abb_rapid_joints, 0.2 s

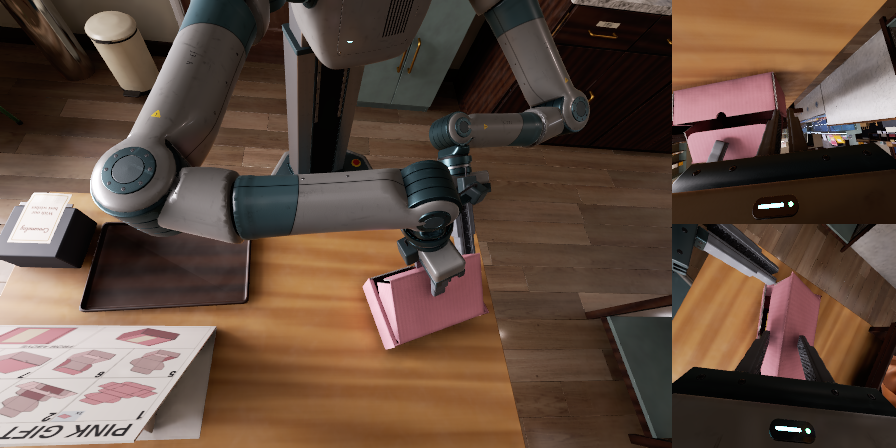R joints 80 39 -79 110 -104 75 -17, 630 -107 935, 25 29 -92, 97 -9 23, 53. L joints 57 27 -87 128 -2 -93 82, 606 25 888, 86 -16 -48, 18 98 0, 12. Torso joints 683. Base. Camera 683 -393 1482, -36 26 -90, 40 91 11
T_ROB_R: MoveAbsJ [79.6,39.2,-79.3,110.2,-104.3,75.4,-16.5], vmax, fine, tool0;
T_ROB_R: g_MoveTo 52.8;
T_ROB_L: MoveAbsJ [57.0,26.6,-87.2,128.3,-2.1,-92.5,82.3], vmax, fine, tool0;
T_ROB_L: g_MoveTo 11.5;
Set_torso [682.9];
Set_base [0.0,0.0,0.0];

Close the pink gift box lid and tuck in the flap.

T_ROB_R: MoveAbsJ [79.1,39.4,-79.6,110.7,-105.4,74.9,-16.1], vmax, fine, tool0;
T_ROB_R: g_MoveTo 52.0;
T_ROB_L: MoveAbsJ [57.1,26.5,-87.2,127.9,-1.3,-92.4,82.1], vmax, fine, tool0;
T_ROB_L: g_MoveTo 11.7;
